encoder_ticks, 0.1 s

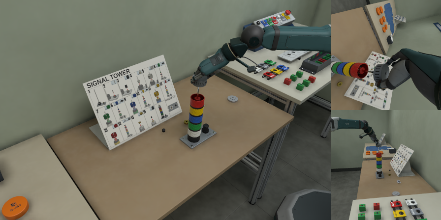R joints -4 33 59 39 -49, 784 30 318, 38 -43 -82, 76 65 1, 33, tips 15 13 124, 16 78 126, 6 45 63. Torso joints 480. Base. Camera 750 901 827, 15 -78 -61, -98 -19 1
2007,2418,2720,2492,1494,33,15,13,124,16,78,126,6,45,63,480,0,0,2048

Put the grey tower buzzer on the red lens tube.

2007,2417,2730,2483,1494,18,18,29,122,17,62,123,6,45,63,480,0,0,2048
